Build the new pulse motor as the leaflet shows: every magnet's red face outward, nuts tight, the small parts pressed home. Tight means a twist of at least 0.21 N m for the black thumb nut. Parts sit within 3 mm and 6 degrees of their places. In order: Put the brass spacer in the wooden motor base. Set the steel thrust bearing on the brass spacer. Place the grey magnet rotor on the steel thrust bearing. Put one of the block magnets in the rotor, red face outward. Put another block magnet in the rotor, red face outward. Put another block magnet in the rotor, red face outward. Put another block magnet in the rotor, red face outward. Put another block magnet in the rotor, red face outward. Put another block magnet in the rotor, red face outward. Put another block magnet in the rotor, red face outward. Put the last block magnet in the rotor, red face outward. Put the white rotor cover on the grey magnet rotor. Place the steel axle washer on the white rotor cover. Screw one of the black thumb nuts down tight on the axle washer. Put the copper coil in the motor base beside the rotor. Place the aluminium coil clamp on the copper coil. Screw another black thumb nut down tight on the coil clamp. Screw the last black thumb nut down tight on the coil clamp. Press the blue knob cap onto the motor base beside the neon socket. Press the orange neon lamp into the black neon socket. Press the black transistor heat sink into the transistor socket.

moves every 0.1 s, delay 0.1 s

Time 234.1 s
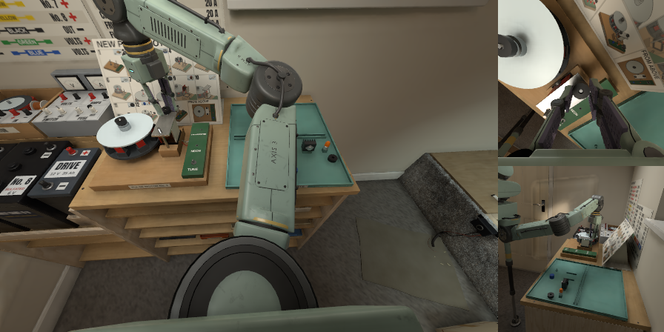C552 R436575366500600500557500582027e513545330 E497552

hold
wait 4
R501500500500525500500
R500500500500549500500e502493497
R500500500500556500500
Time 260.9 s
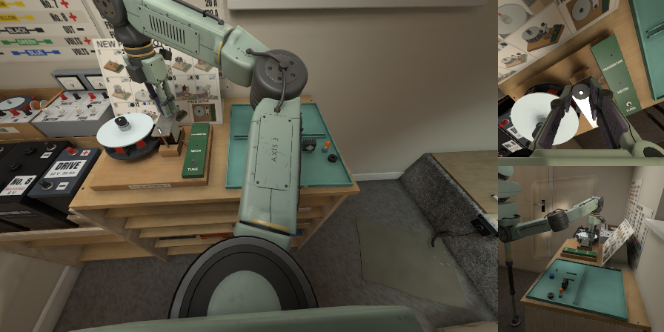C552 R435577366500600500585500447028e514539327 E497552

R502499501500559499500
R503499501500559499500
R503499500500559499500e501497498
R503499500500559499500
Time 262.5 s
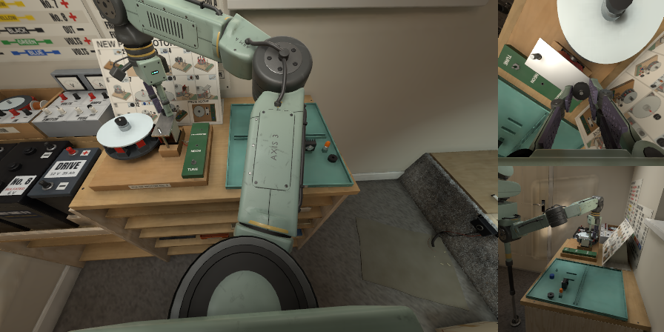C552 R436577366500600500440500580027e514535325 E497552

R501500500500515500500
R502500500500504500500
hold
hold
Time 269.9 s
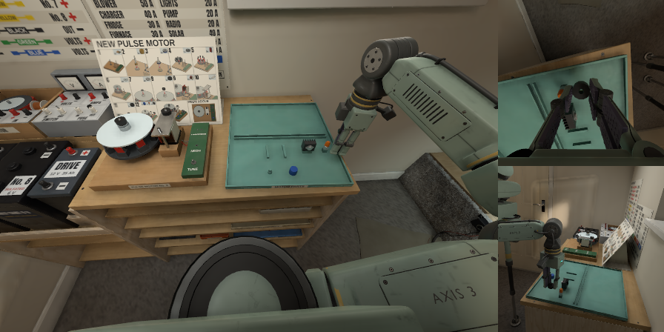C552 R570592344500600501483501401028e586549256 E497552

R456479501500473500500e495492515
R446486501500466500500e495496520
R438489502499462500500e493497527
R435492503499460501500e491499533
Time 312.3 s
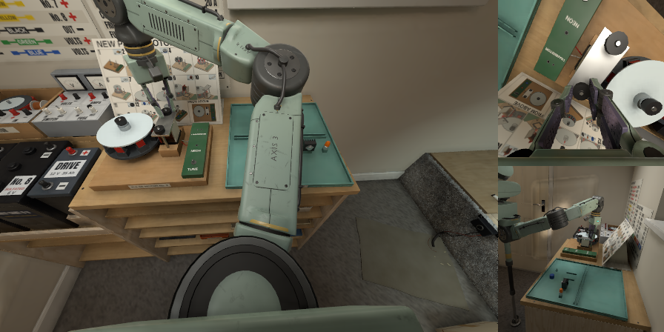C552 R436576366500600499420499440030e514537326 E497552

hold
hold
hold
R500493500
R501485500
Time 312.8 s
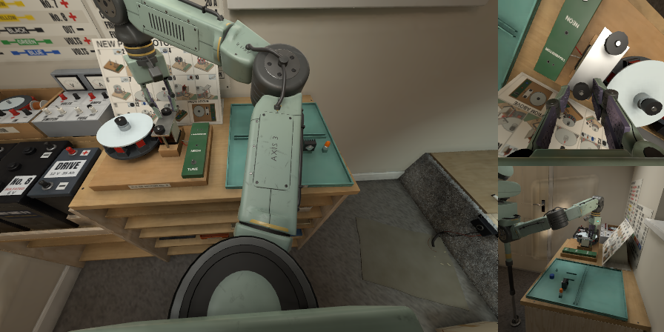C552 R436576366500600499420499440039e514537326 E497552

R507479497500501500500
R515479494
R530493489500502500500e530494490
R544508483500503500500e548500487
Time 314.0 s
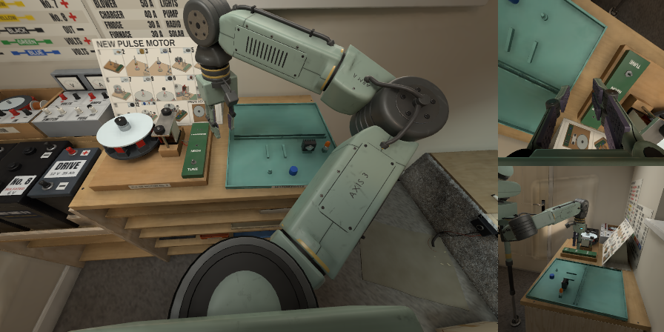C552 R485582348499600500414499450039e561542303 E497552

R559517478499503500500e538513450
R557517479499503500500e531503445
R556518479499504499500e527507446
R555519479499504499500e523513448
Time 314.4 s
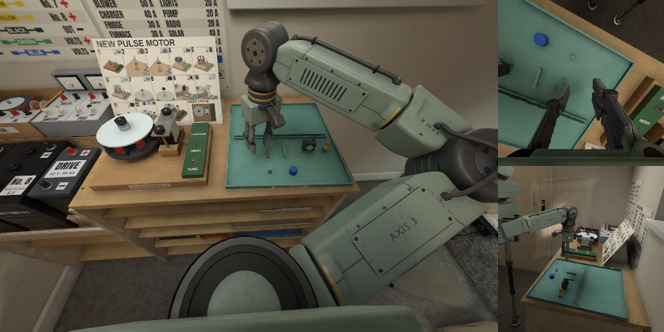C552 R511589338499600500411499454039e579548281 E497552

R545516483e515503453
R535512487499502500500e508496462
R524506492e504498477
R515504496500501499500
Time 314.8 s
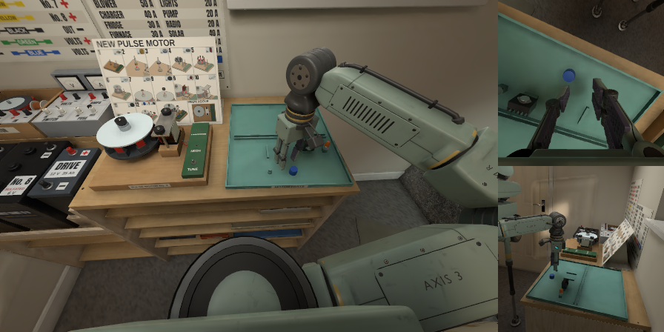C552 R531596331499600499409499458039e586550261 E497552

R510503498
R506502499
hold
hold
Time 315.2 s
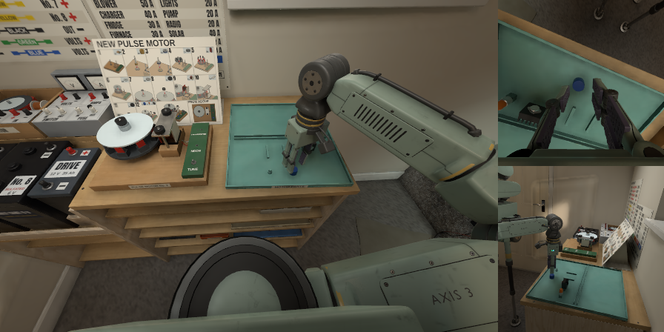C552 R536598330500600499409499458039e587551257 E497552

hold
hold
hold
R500505502
R501511503
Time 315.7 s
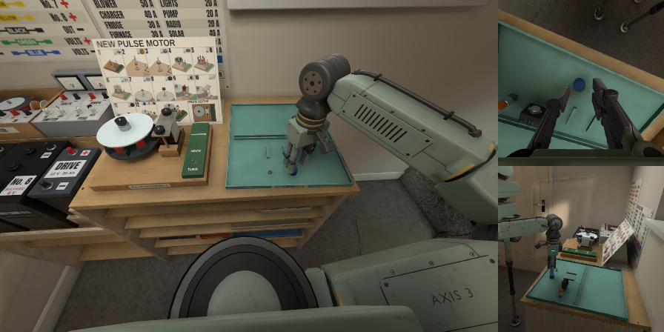C552 R536598330500600499409500459039e587551257 E497552

R501516503500501500500
R501518502
R500517501
R500512501e501503499
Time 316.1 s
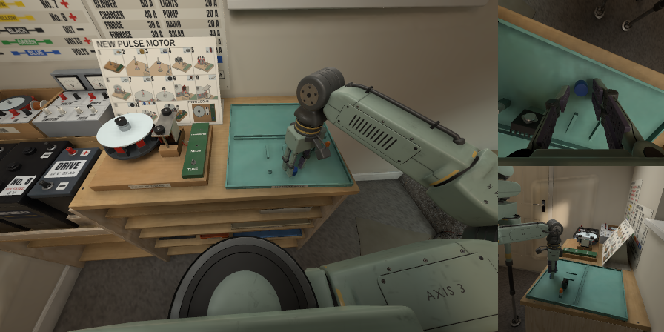C552 R537605331500600499409499459039e588555258 E497552

R500506501
R500502500
hold
hold
R500500500500500500474
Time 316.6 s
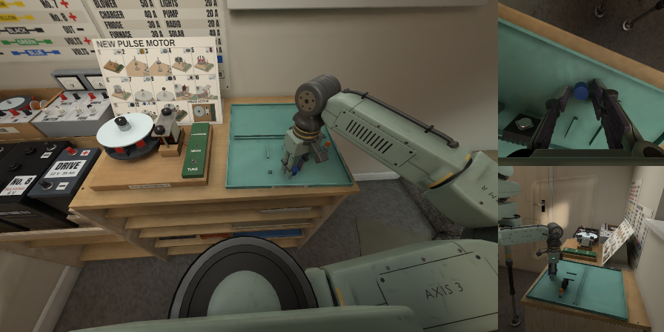C552 R536608331500600499409500459039e588555258 E497552

hold
hold
hold
hold
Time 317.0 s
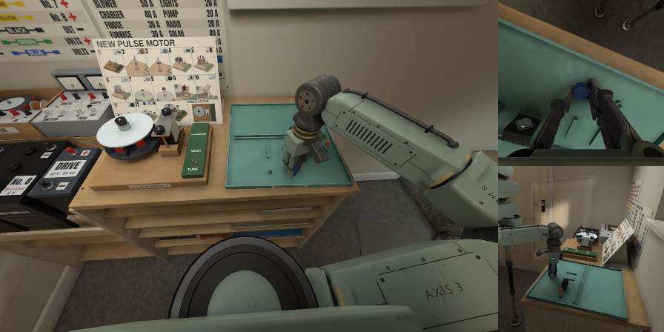C552 R536608331500600499409500459025e588555258 E497552

hold
hold
hold
hold
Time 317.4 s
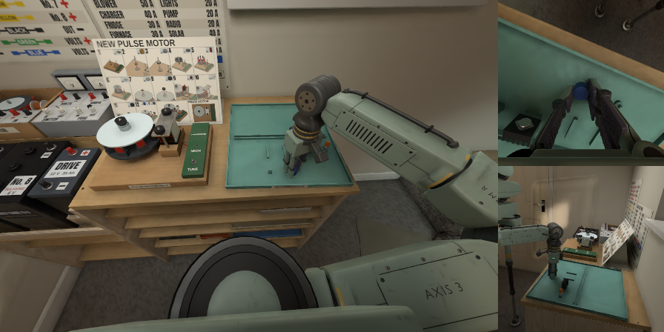C552 R536608331500600499409500459024e588555258 E497552

hold
R500494501
R500487501
R498479501
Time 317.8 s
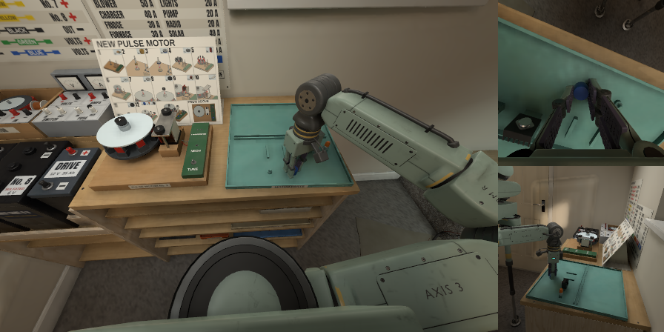C552 R536607331500600499409500459024e588555258 E497552

R493476500
R483486500e496489509
R471499501500501500500e494490517
R458500502e491489527
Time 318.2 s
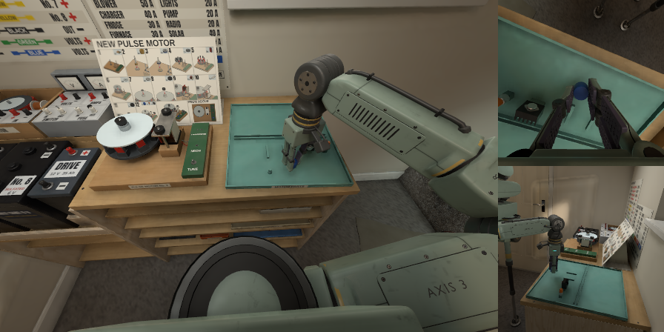C552 R533598331500600500409500459024e586551260 E497552

R448495502500501500500e486484535
R442492501e481480539
R440491500500501501500e477481541
R440490500e475488544
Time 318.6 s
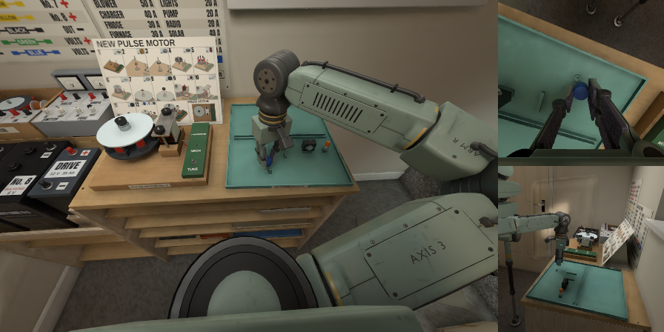C552 R511597332501600499408500461024e580544275 E497552

R442489500500502501500e473498548
R442487500e468496546
R439486500500501501500e462500549
R445489499e462499542
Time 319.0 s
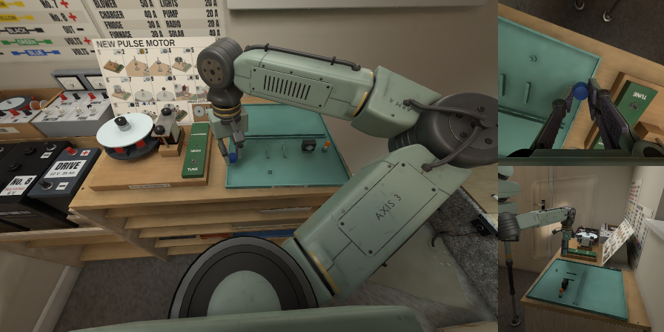C552 R485592332500600499407500463024e567539295 E497552

R452494499500501501500e464496533
R463498500e471501526
R473502501e479511522
R483504502e486511515
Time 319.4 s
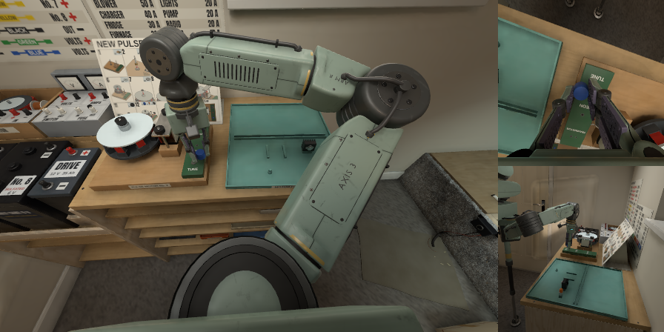C552 R464589332500600499407500464024e551539311 E497552

R490505501501501500500e493504507
R495504500
R497503500500500500500
hold
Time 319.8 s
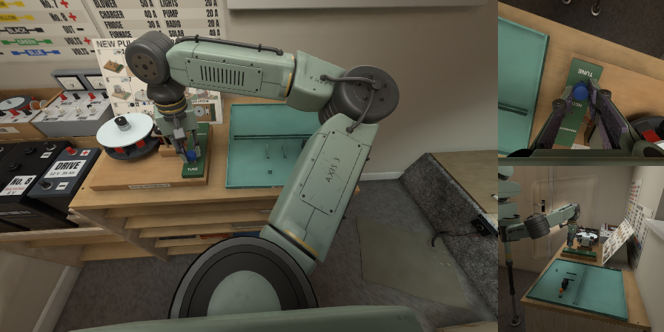C552 R459591332500600500406500465024e547541315 E497552

R499501500
hold
R500500500
hold
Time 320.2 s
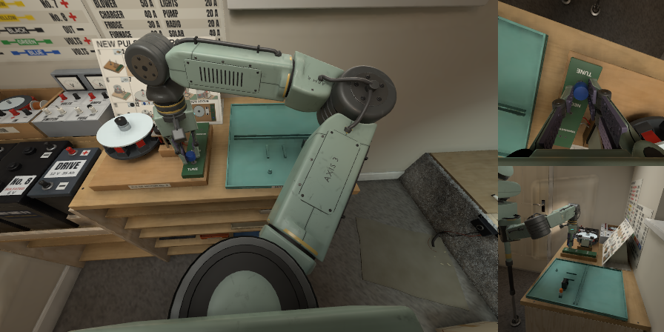C552 R458591332500600499406500465024e546542316 E497552

hold
R501501501
R502503501
R501506501
R500508501
R500506500
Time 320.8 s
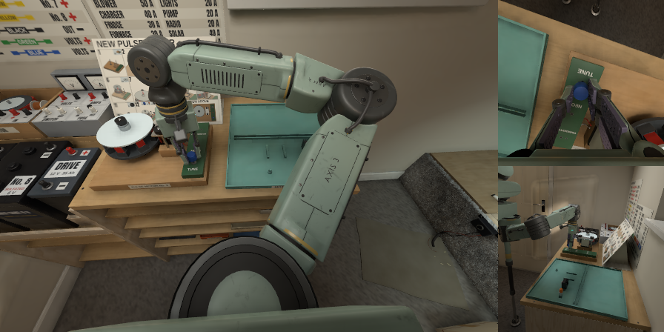C552 R459592332500600499406500465024e547543316 E497552

hold
hold
hold
hold
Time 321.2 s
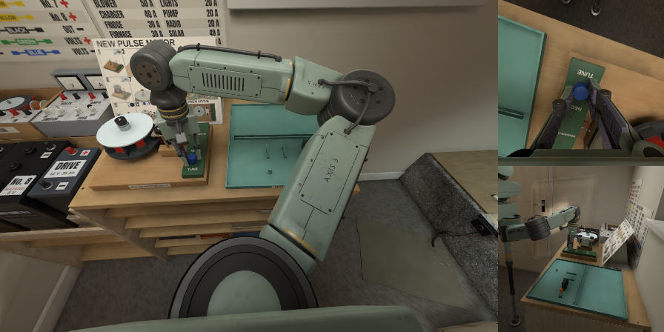C552 R459594332500600499406500465024e547543316 E497552

R500501501
R500503501
R500505501
R500506500
R500506500
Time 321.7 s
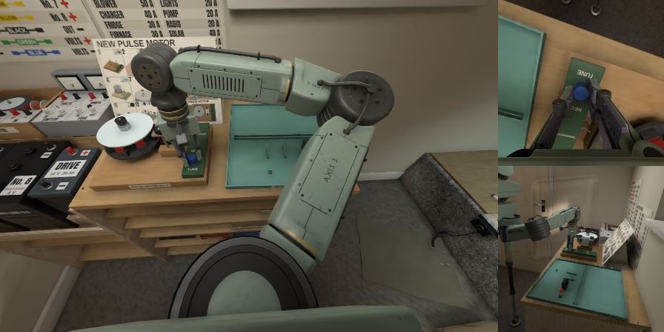C552 R459595332500600499406500465024e547544316 E497552

R501506500
hold
hold
hold
hold
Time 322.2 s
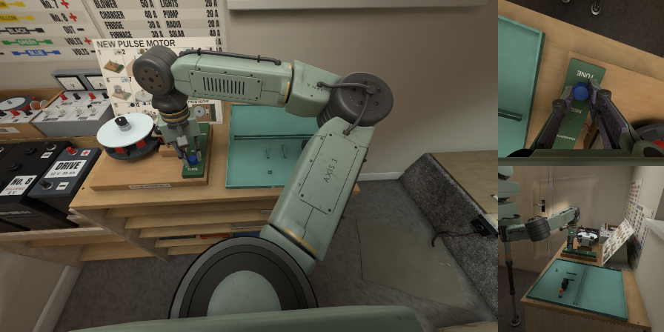C552 R459596332500600500406500465024e547544316 E497552

hold
R501504500
R501503500
R501501500
R501500500
hold
hold
hold
hold
hold
hold
R501499501
hold
hold
hold
hold
hold
R500500500
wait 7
R500500500500500500515
R500500500500500500513
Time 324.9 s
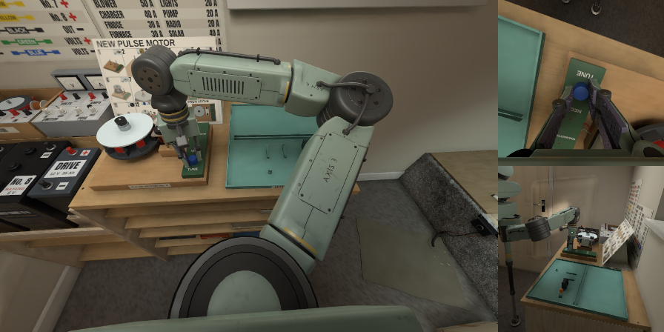C552 R459596332500600500406500465024e547544316 E497552

hold
hold
hold
hold
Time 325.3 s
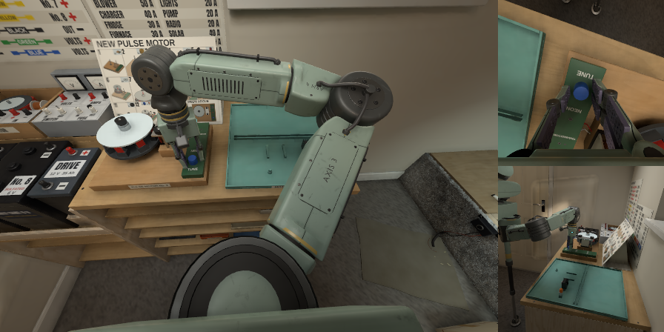C552 R459596332500600500406500465037e547544316 E497552

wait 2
R500494500
R501486501
R505478502
R511475503500500500495
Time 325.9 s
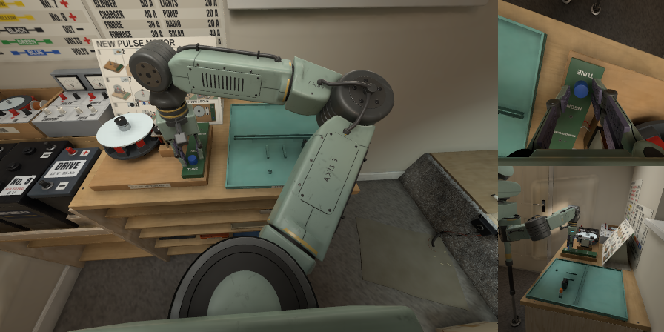C552 R459593332500600500406500465037e547543316 E497552

R522484504
R533498507e526505483
R546506509500501500500e535511476
R555507509e539517471
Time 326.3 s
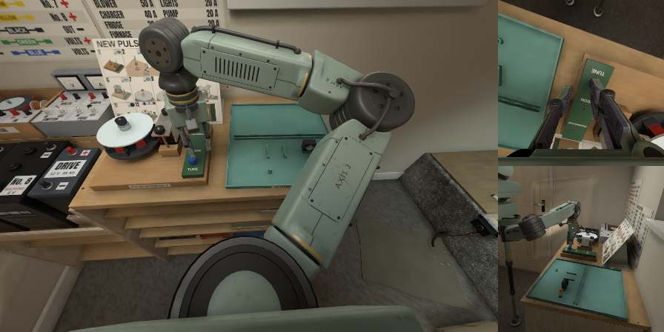C552 R468586334500600500406500465032e554543311 E497552

R560505511e538511464
R559503513e532499460
R560502513500501499500e528500461
R560502512e524504464
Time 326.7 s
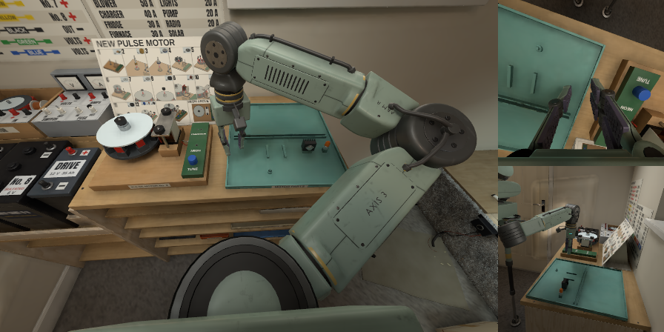C552 R493589339499600500406499466032e570547295 E497552

R559502512500501499500e519496463
R559501513e515496467
R560501513500501499500e514505473
R559502513e512509478
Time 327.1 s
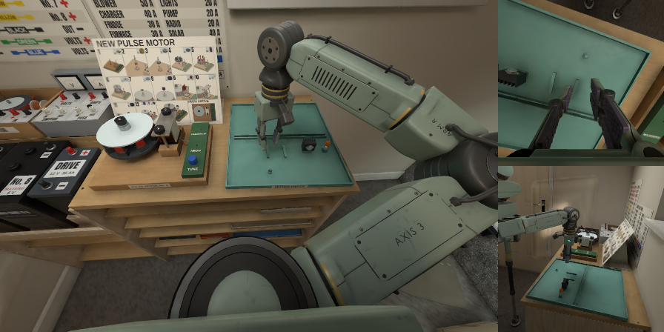C552 R519589345499600500406499467032e579547280 E497552

R559503513e507497478
R558502512500501499500e504491480
R553500510e504498485
R551500509e504504491
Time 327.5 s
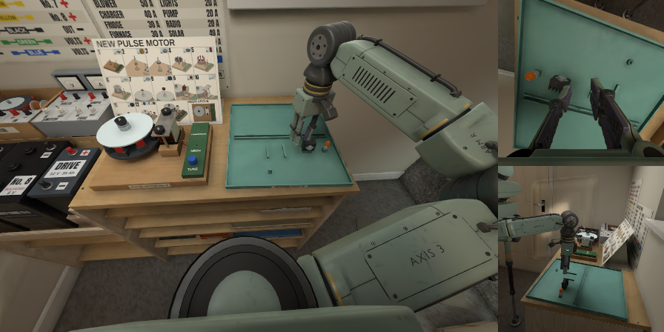C552 R545590350499600499405499468032e583548270 E497552

R542502508501501499500e503505495
R530502507e501502499
R520502505e500501500
R513501504
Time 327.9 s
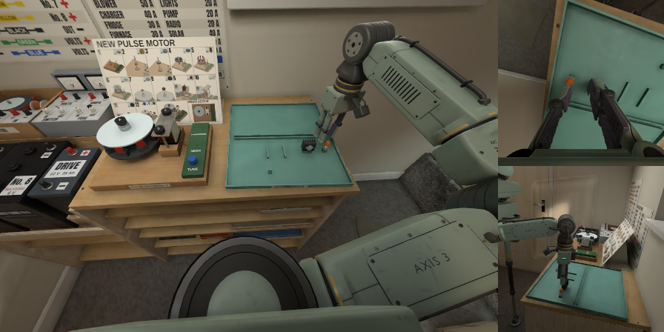C552 R563591353500600500405499469032e584549268 E497552

R508500503
R504500502500500500500
R502500501
hold
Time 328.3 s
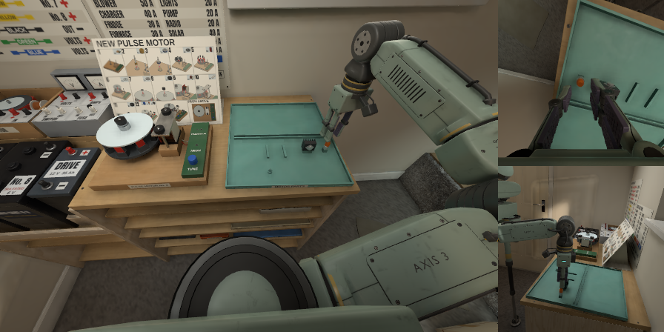C552 R568591355500600500405500469032e584550268 E497552

hold
hold
hold
R500507499
R500515499
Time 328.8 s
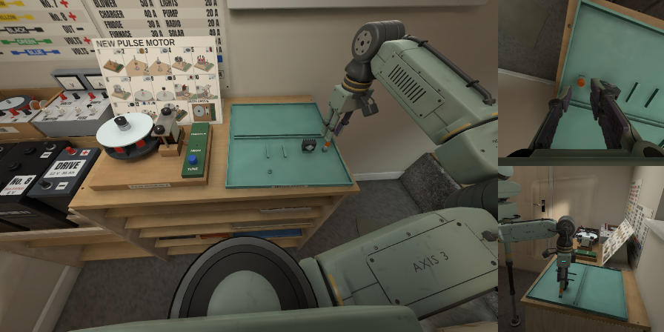C552 R568591355500600500405500469032e584550268 E497552

R500520499
R500521500
R501520500e503508497
R500516500e502505497
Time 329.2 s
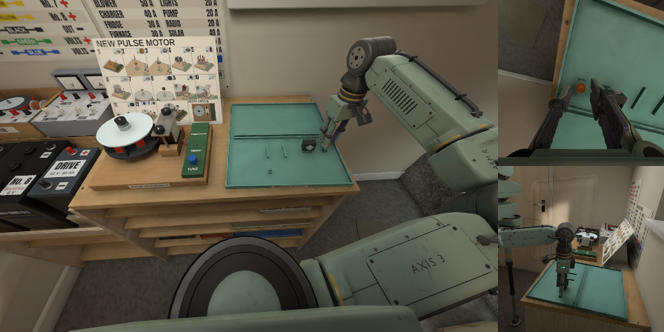C552 R568599354500600500405500469032e585554267 E497552

R500509499
R500503500
R500500500
R500500500500499500476
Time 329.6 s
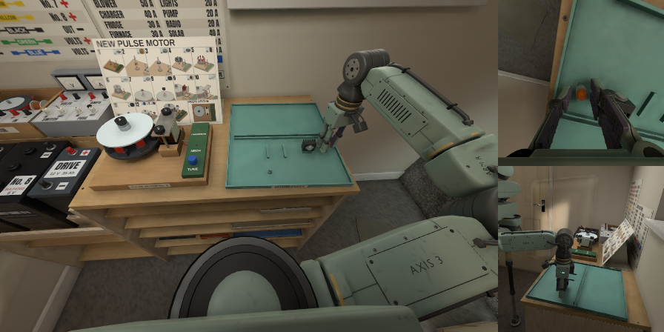C552 R568603354500600500405500469032e586556267 E497552

R500500500
R500500500500500500500
hold
hold
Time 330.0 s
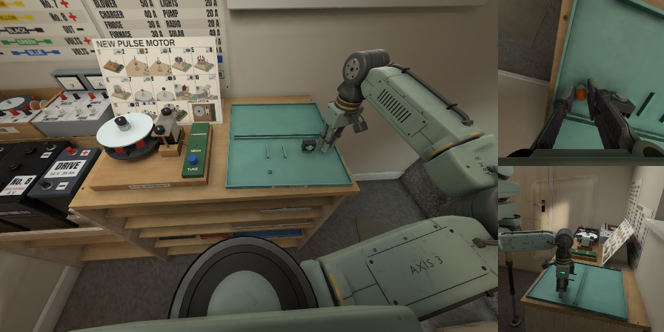C552 R568603354500600500405500468018e586556267 E497552

hold
hold
hold
hold
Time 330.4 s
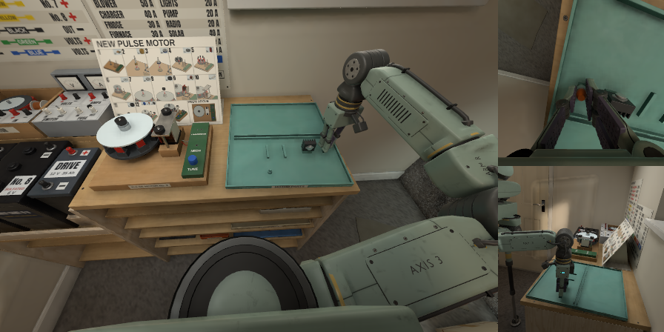C552 R568603354500600500405500468015e586556267 E497552

hold
R500494499
R499486499
R498471498
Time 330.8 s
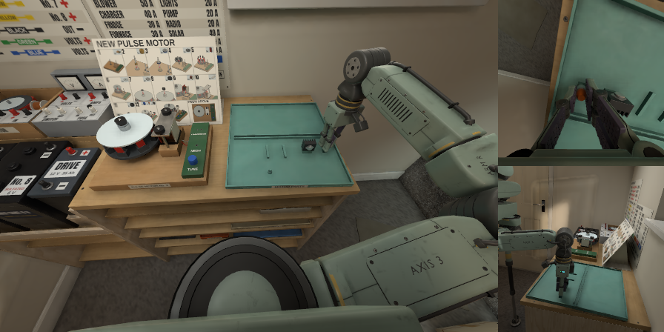C552 R568602354500600500405500468015e586556267 E497552

R495461498e494479502
R484464499e493479505
R470475501e493484508
R455491502e493490513
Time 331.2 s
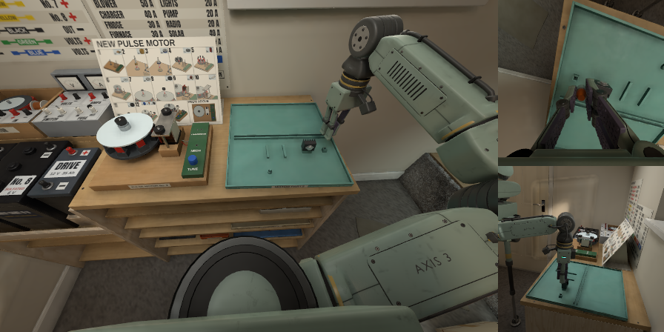C552 R563587354500600500405500469015e584548268 E497552

R445503502e493494516
R440507501e492496519
R439507499e491497521
R438505497e488494523
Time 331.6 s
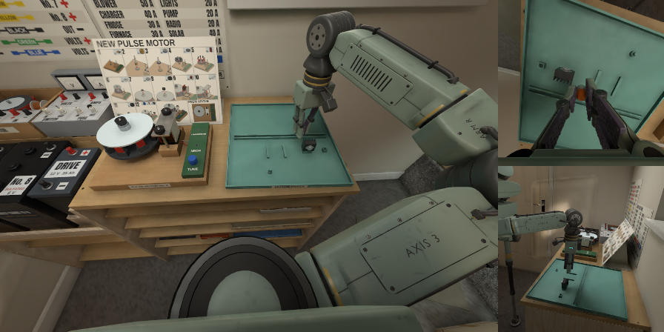C552 R539588354501600500405500468015e580545274 E497552

R437502496e485491525
R437500496e482490528
R436499498e478490531
R437500498e475490532
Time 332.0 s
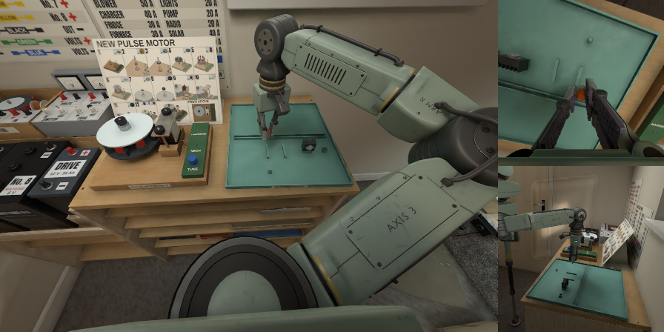C552 R512589352501600500405500469015e574541285 E497552

R438500499e472494535
R438500499e471506540
R439501498e467507539
R441503498e464500533
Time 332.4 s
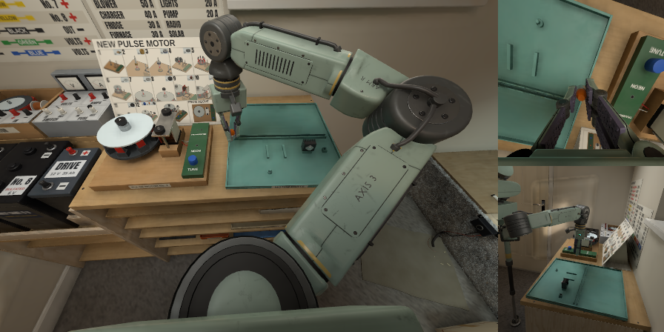C552 R484589352500600499405500468015e562539301 E497552

R447503498e465495526
R458503498e472498520
R470504499e480507517
R481504501e488512514
